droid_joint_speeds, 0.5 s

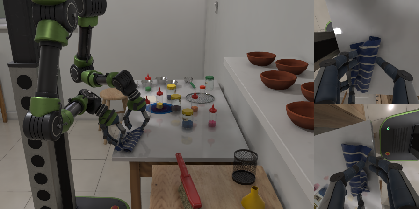R joints -84 -34 123 -57 -85 -90, 230 -56 32, 29 3 -96, -96 5 -28, 7, tips 0 -13 146, 12 12 147, -12 12 147. L joints -42 -25 126 -21 -71 -143, 299 66 47, -7 -1 -100, 99 -11 -6, 42, tips 0 30 145, 12 -29 146, -12 -29 146. Torso joints 618. Base. Camera 507 -1347 728, -7 93 -37, 100 7 -1

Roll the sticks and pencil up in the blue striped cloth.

[0.11, 0.01, 0.04, 0.13, 0.04, -0.13, 0.94, 0.000, 0.000, 0.000, 0.000, 0.000, 0.000, 0.000, 0.000, 0.000, -0.04, -0.01, 0.00, -0.02, 0.00, 0.00, 0.70, 0.000, -0.005, 0.001, 0.000, 0.002, 0.000, 0.000, 0.005, 0.001, 0.000, 0.000, 0.000, 0.000]
